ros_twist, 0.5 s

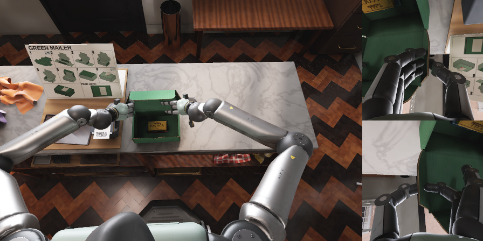R 655 -125 1018, 61 25 -75, -34 94 4, 2, tips 0 -10 130, 23 78 145, 0 10 131, -23 87 141. L 637 123 1030, 62 -23 -75, 30 95 -4, 2, tips 0 16 144, 23 -3 144, 0 -3 146, -23 -4 146. Base. Camera 156 -100 1940, 40 -2 -92, -4 -100 1

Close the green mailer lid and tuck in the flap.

right_twist: {linear: {x: 0.000, y: 0.000, z: 0.001}, angular: {x: 0.00, y: 0.00, z: 0.00}}
right_gripper: {position: 0.034}
right_thumb: {thumb_x: 0.000, thumb_y: -0.034, thumb_z: 0.001}
right_index: {index_x: 0.000, index_y: 0.034, index_z: -0.019}
right_middle: {middle_x: 0.000, middle_y: 0.033, middle_z: 0.003}
right_ring: {ring_x: 0.000, ring_y: 0.020, ring_z: -0.016}
left_twist: {linear: {x: 0.000, y: 0.000, z: 0.000}, angular: {x: 0.00, y: 0.00, z: 0.00}}
left_gripper: {position: 0.041}
left_thumb: {thumb_x: 0.000, thumb_y: 0.034, thumb_z: 0.002}
left_index: {index_x: 0.000, index_y: -0.046, index_z: 0.005}
left_middle: {middle_x: 0.000, middle_y: -0.045, middle_z: 0.001}
left_ring: {ring_x: 0.000, ring_y: -0.045, ring_z: 0.002}
cmd_vel: {linear: {x: 0.000, y: 0.000}, angular: {z: 0.000}}
